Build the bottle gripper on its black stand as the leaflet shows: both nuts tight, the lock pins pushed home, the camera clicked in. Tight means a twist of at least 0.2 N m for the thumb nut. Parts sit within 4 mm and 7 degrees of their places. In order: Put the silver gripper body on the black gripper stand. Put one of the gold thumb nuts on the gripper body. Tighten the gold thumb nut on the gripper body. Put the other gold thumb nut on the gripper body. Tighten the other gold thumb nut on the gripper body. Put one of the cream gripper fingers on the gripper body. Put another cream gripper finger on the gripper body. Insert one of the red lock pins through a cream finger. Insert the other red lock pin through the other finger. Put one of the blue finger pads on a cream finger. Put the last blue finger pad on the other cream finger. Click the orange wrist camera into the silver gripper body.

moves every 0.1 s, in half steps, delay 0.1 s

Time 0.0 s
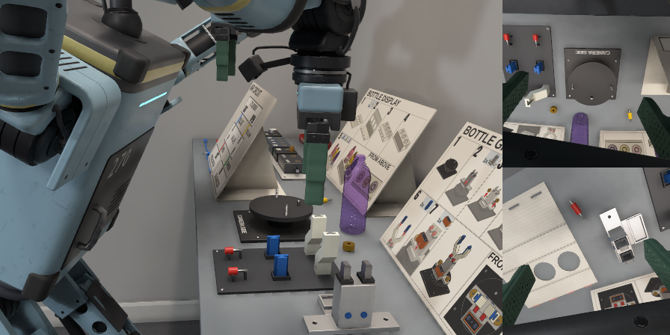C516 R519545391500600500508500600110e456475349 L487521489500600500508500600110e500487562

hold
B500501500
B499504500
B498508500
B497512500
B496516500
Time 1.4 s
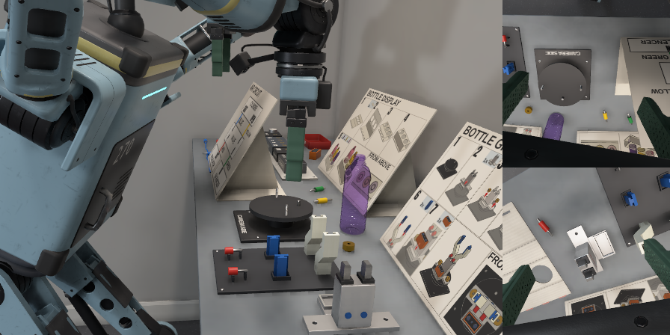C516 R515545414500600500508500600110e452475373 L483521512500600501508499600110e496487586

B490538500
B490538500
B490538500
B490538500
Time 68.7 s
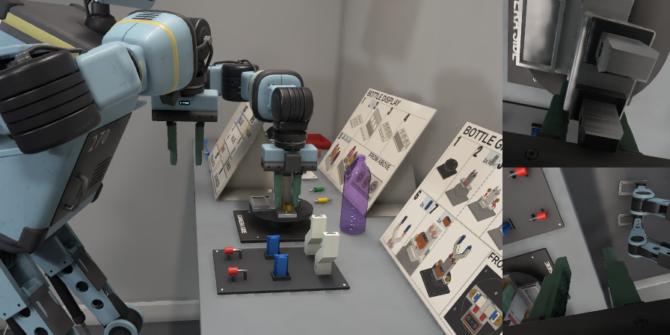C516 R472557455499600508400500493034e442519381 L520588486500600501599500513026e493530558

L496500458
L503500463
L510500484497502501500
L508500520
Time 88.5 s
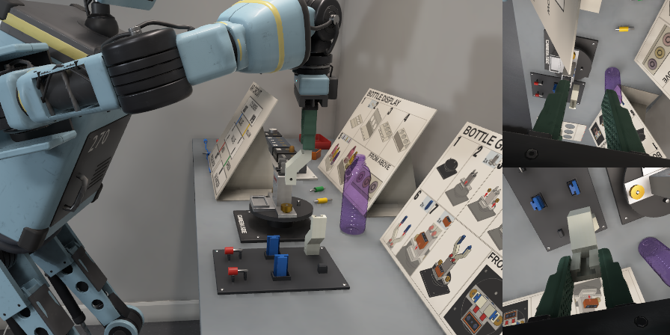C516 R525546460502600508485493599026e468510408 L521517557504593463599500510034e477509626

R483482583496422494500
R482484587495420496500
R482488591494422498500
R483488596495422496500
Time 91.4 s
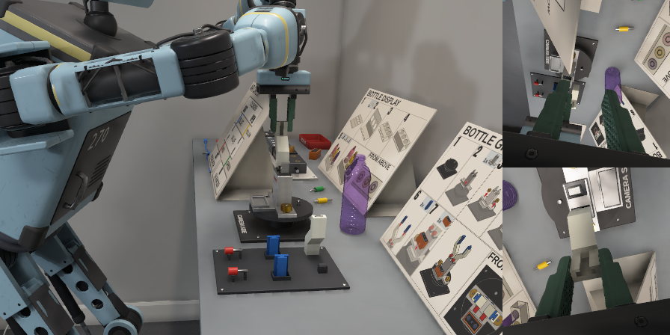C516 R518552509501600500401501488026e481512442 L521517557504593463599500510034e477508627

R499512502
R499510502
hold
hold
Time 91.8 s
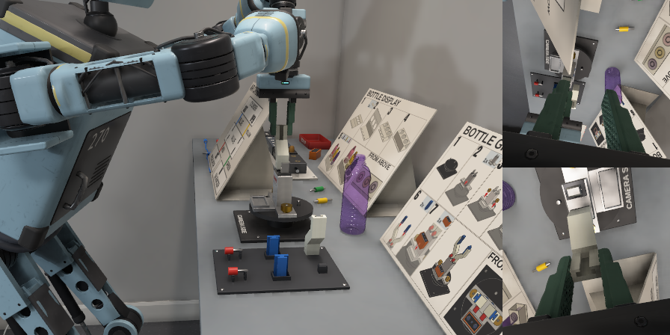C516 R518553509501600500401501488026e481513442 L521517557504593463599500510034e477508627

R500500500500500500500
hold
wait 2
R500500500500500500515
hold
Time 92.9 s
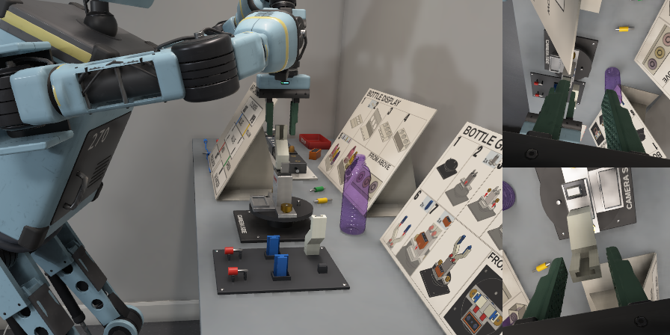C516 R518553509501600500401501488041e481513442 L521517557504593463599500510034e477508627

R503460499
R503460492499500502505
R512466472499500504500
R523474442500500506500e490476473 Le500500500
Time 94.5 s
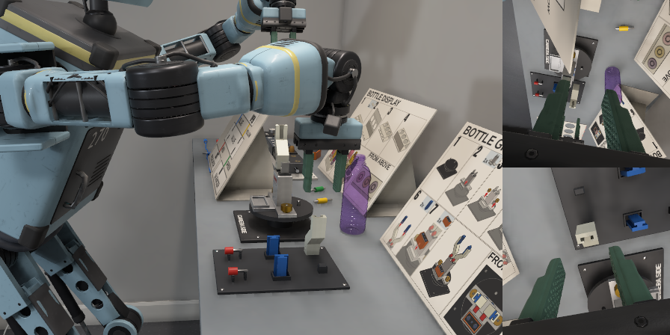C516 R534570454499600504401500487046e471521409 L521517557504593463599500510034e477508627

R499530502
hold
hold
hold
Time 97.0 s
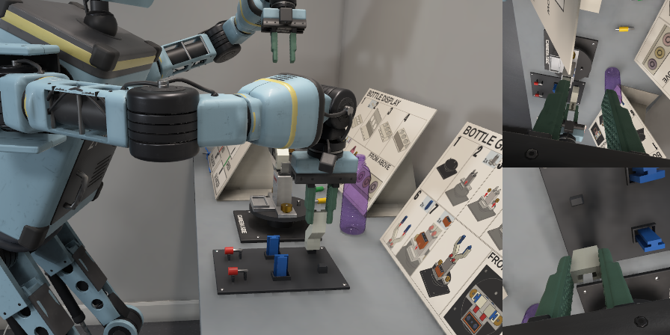C516 R533580454500600504401500488026e470526408 L521517557504593463599500510034e477508627

R494416530496500501500
R488408547491500501500
R480410561489500502500e517444547
R475416570490500503500e517446553
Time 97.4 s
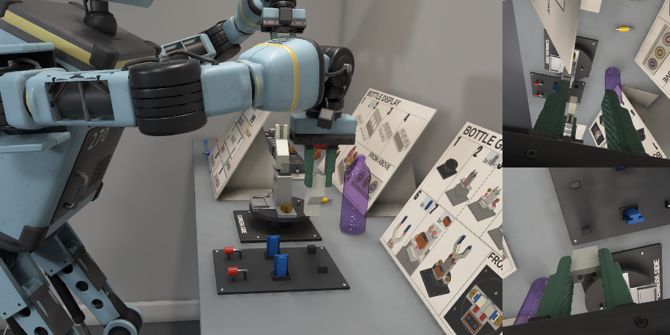C516 R532564460500600500401500488026e472519412 L521517557504593463599500510034e477508627

R473422575e515452552
R472426577
R466442571502502501500
R466454564505502498500
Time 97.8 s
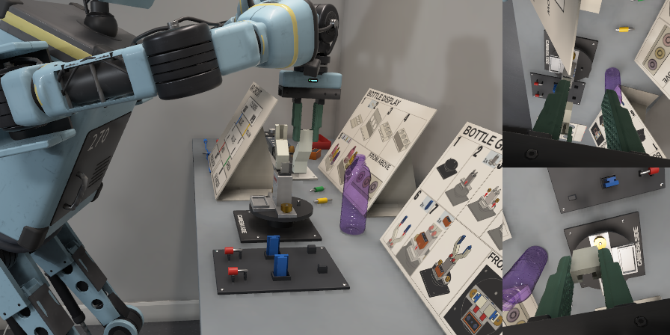C516 R526547476498600496401498488026e475509423 L521517557504593463599500510034e477509627

R473484546507500498500
R485506524
R495524509504500501500
R499532504
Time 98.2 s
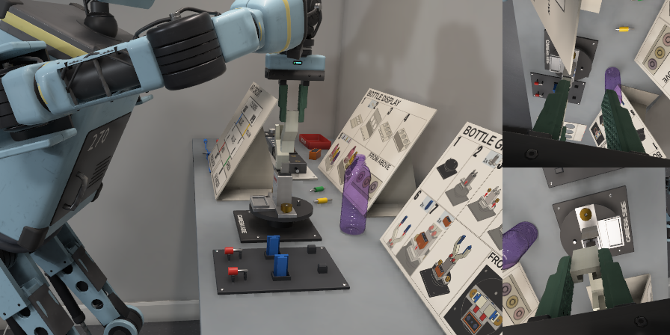C516 R521543486499600499401499488026e476507426 L521517557504593463599500510034e477508626

R500522500
hold
hold
hold
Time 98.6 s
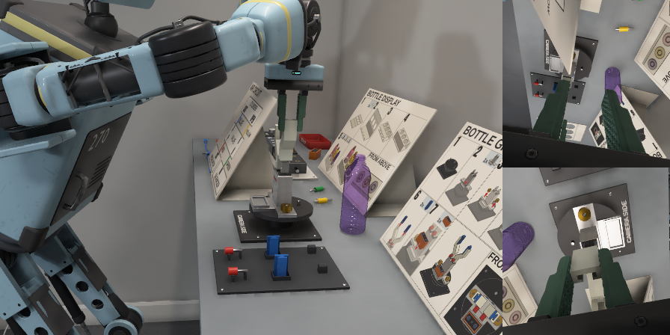C516 R521546486499600500401499488026e476509425 L521517557504593463599500510034e477508627

hold
R500504500
R500506500
R500510500
R500510500
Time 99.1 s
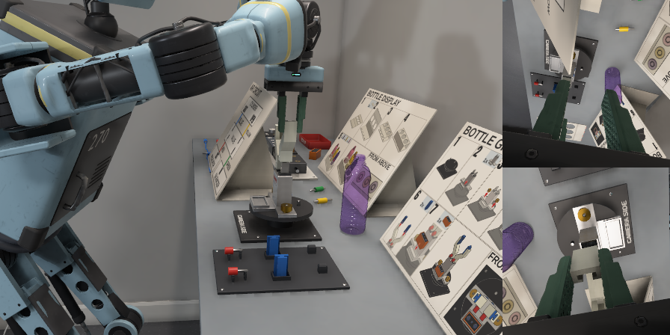C516 R521548486499600500401499488026e477510425 L521517557504593463599500510034e477508627

R500512500
R500512500
R500512500
R500512500e499498497
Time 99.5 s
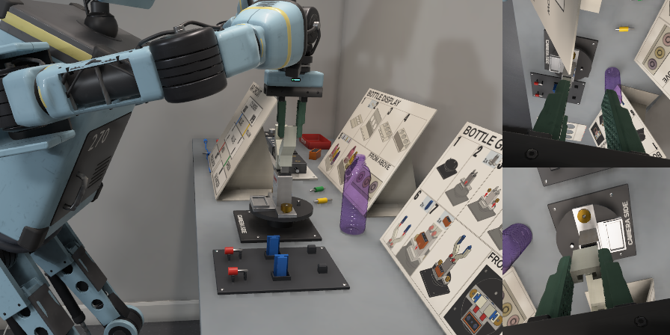C516 R521550486499600500401499488026e477511425 L521517557504593463599500510034e477508627

R500512500
R502512501
R502512501
R500512500
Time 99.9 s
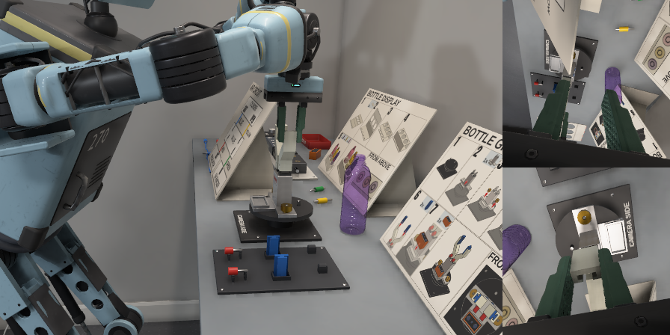C516 R521553486499600500401499488026e477511424 L521517557504593463599500510034e477508627

R500512500
R500510500
R500510500
R500510500498500499500
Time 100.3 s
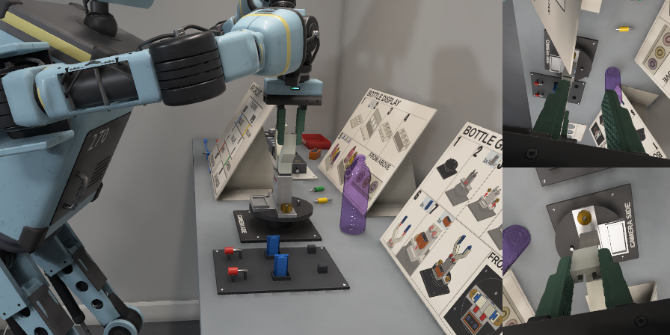C516 R521554486499600500401499488026e477512424 L521517557504593463599500510034e477508627

hold
hold
R502500501500500500500
hold
hold
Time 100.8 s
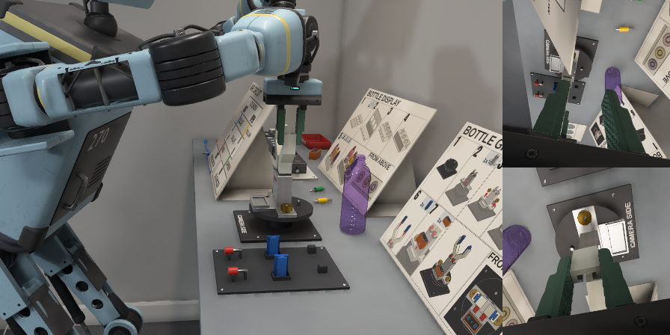C516 R521554486500600500401500488026e477512424 L521517557504593463599500510034e477508627

R500500500
R500500500500500500500
hold
hold
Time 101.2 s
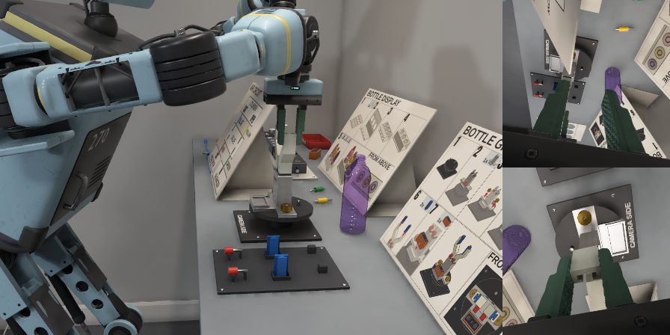C516 R521554486499600500401499488026e477512424 L521517557504593463599500510034e477508627

hold
R500500500500500500515
hold
hold
hold
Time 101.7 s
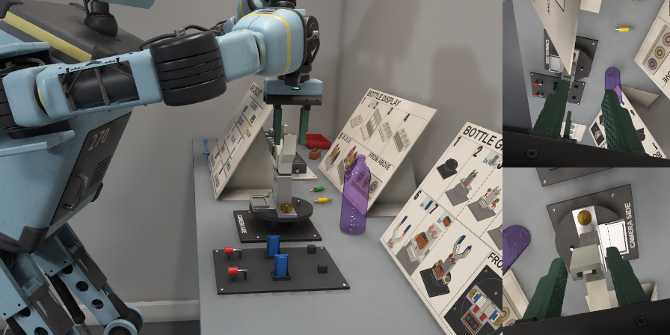C516 R521554486499600500401499488041e477512424 L521517557504593463599500510034e477508627

hold
R500490500
R499474502
R498464499501504498500
R496466492499512496500
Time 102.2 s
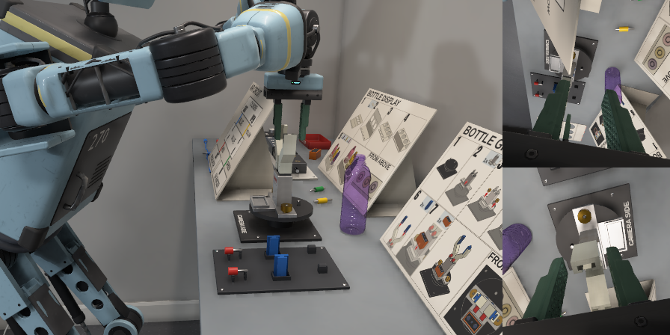C516 R520549486500600500401500489041e476510425 L521517557504593463599500510034e477508627

R490478473500530494500
R481492446504550489488
R470512423507562486500e455502407
R461528412507568486500
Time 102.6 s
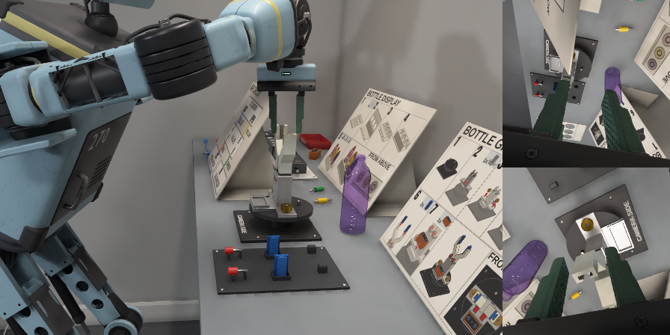C516 R517547476508600501403508522029e470509412 L521517558504593463599500510034e477508627

R455544412509566486500
R455554418510562489500
R455556424512558490500
R454560428513556492500
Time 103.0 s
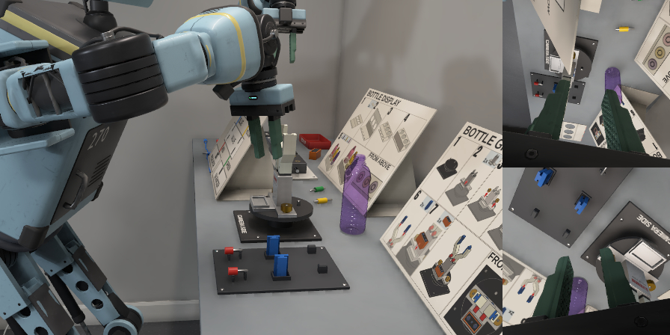C516 R508556460518598502421513560029e459514396 L521517557504593463599500510034e477508627

R451566429513554494500e421534431
R451572434513552494500
R455578437513550494500
R460582439513548494500
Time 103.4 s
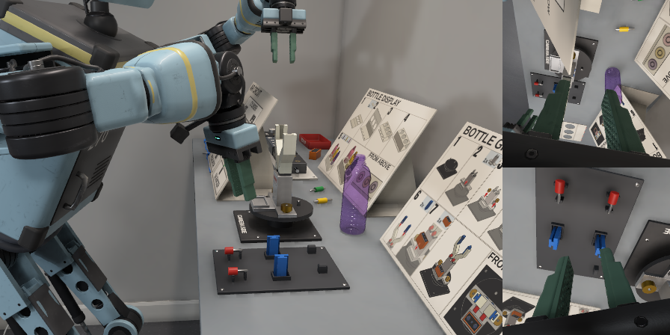C516 R497571445525597503452509587029e442522381 L521517557504593463599500510034e477508627

R466582445514544497500
R474572459512540496500
R486562474510530497500
R500550489505516498500
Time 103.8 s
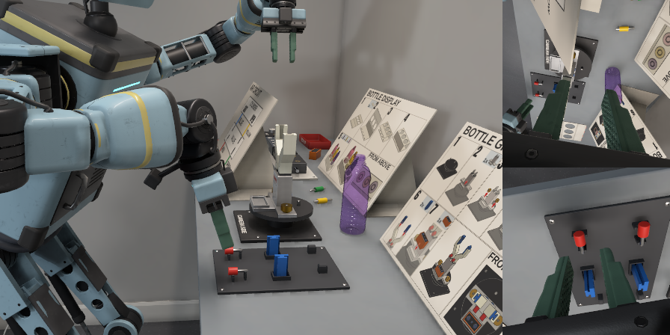C516 R491588435529596504483502598029e426530374 L521517557504593463599500510034e477508627

R508544496
R512542502
R509530503500500500500
R504512501
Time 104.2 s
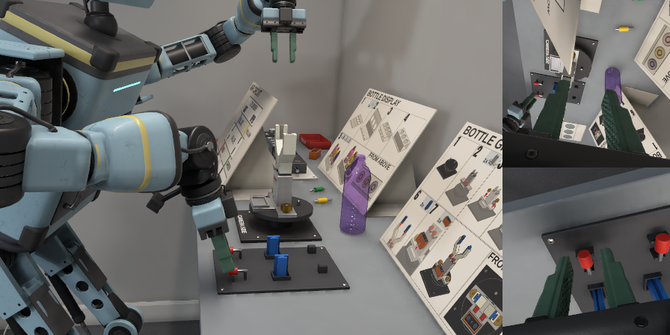C516 R493598435530595504487500599029e427534374 L521517557504593463599500510034e477508627

hold
hold
hold
R503504499e502494501
R507508498500500500486
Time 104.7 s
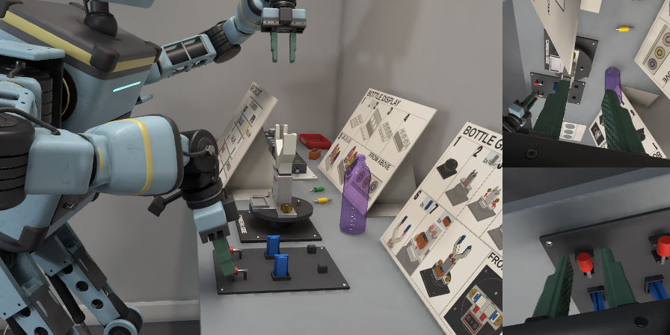C516 R493598434530595504487500599029e427534374 L521517557504593463599500510034e477508627

R507506498
R501504498
hold
hold
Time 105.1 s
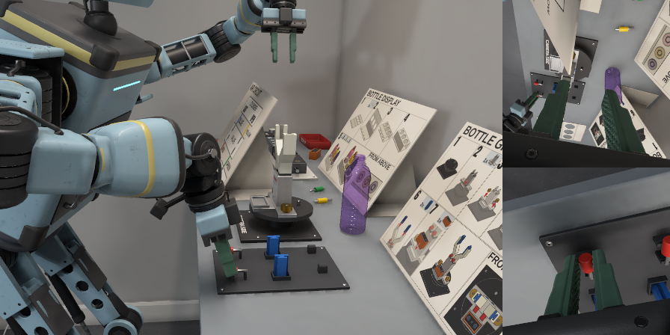C516 R493599434530595504487500599015e427534374 L521517557504593463599500510034e477508627

R500504500
R503510499
hold
hold
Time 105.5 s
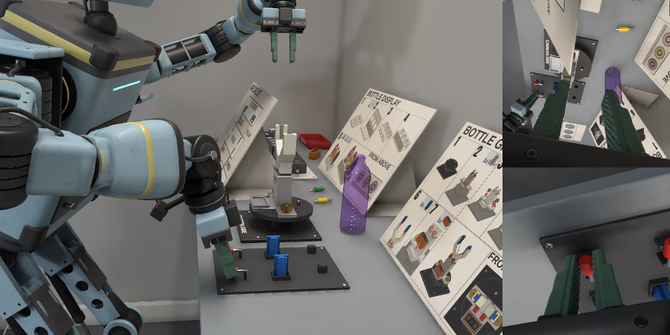C516 R494600434530595504487500599015e427534374 L521517557504593463599500510034e477508627

R500504500500500500495
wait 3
R502504501500500500496
R502504501500500500504
hold
hold
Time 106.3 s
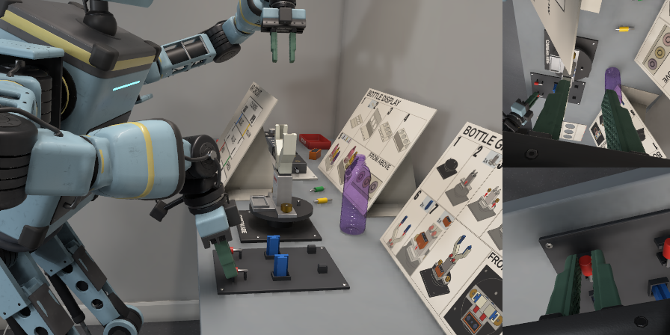C516 R494600434531595504487500599013e427534374 L521517557504593463599500510034e477508627

R501486498
R501464503
R497446520
R491436542502500501500
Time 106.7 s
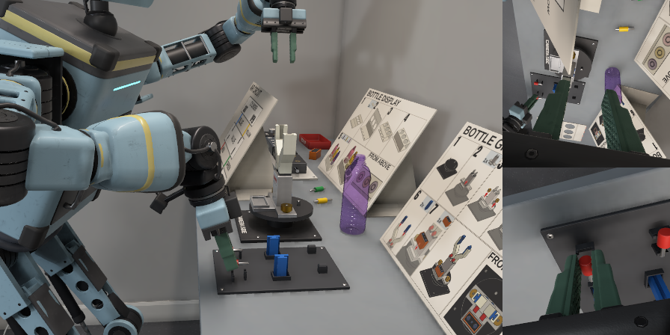C516 R493593436531595504487500599013e428532374 L521517557504593463599500510034e477508627

R487438566e545476516
R487442583501500503500
R492448593
R497450599
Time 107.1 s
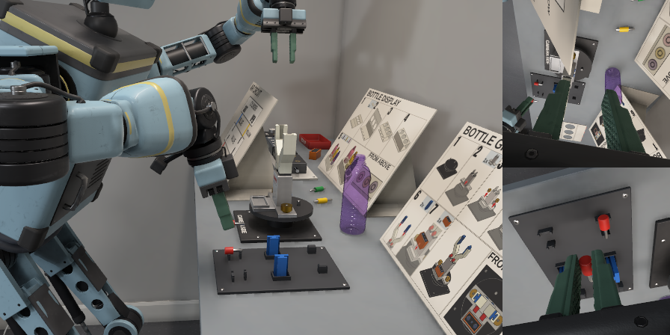C516 R491580452530595505487499599013e441527380 L521517557504593463599500510034e477508626

R502456603e593470565
R510460603502500501500e591468577
R521466603e586472586
R528472601500500500500e578478590
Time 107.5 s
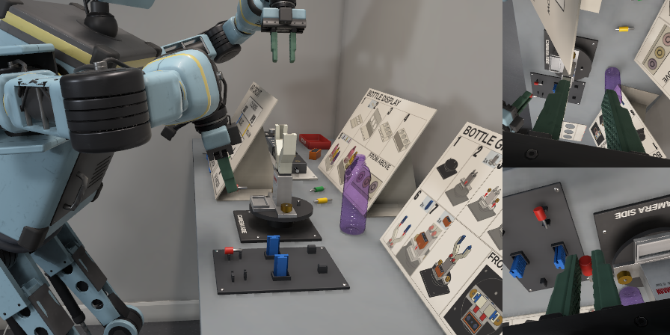C516 R493572474529596505487499599013e461521396 L521517557504593463599500510034e477508626

R537478592499500497500e566480587
R541488576e550488575
R537496550
R535498527
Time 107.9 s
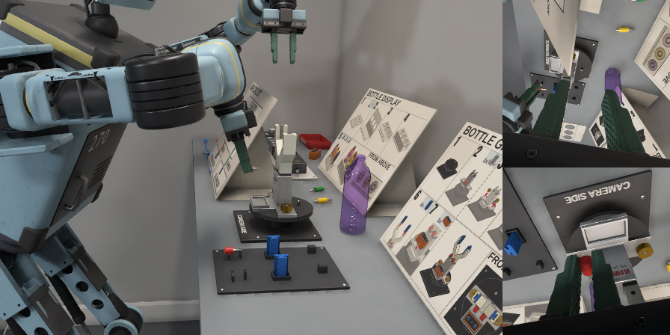C516 R501568490530595504487500599013e471519410 L521517558504593463599500510034e478509626

R532506511
R531504507499500497500
R520502503
hold
